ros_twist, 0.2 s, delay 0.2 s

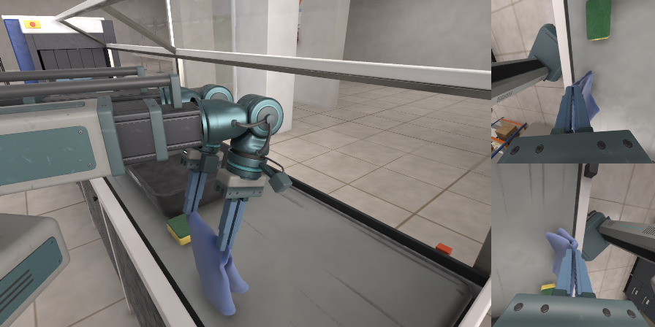R 251 -517 182, -23 22 -95, -67 67 32, 5. L 350 -419 183, -23 23 -95, 67 -67 -32, 4. Camera -139 -611 529, 90 13 -42, 13 -99 -1

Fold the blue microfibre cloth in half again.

right_twist: {linear: {x: 0.001, y: 0.001, z: 0.001}, angular: {x: 0.01, y: 0.00, z: 0.00}}
right_gripper: {position: 0.005}
left_twist: {linear: {x: 0.000, y: 0.000, z: 0.000}, angular: {x: 0.00, y: 0.00, z: 0.00}}
left_gripper: {position: 0.004}
